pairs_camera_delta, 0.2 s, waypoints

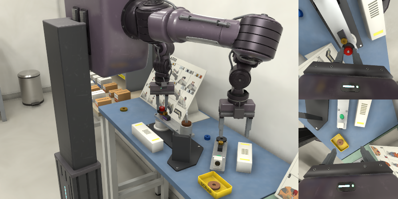R 293 116 1136, 1 92 40, 100 1 -5, 77. L 60 36 1555, 1 91 40, -100 0 2, 27. Base. Camera 772, -1 -92 -40

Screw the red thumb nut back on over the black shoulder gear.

R: position x=+0 y=+0 z=+0 rotation rx=+0.1 ry=+0.0 rz=+0.0 | L: position x=-1 y=+1 z=-1 rotation rx=+0.0 ry=+0.9 rz=+0.5 grip=+17 | base forward=+0 left=+0 turn_left=+0.0
